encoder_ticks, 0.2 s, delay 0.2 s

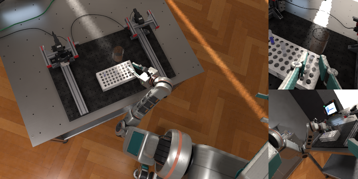R joints 27 27 -4 120 -95 94 -43, 428 -106 351, -7 99 -7, 92 4 -39, 144. L joints 6 30 1 133 103 144 -3, 465 560 146, 38 72 -58, 88 -47 0, 28. Torso joints 303. Camera -19 539 1300, 30 -3 -95, 33 -93 13
2359,2358,1997,3417,964,3120,1555,144,2118,2388,2056,3556,3221,3690,2009,28,303

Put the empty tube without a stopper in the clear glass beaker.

2359,2358,1998,3417,964,3120,1555,144,2085,2392,2078,3498,3348,3533,2150,28,303
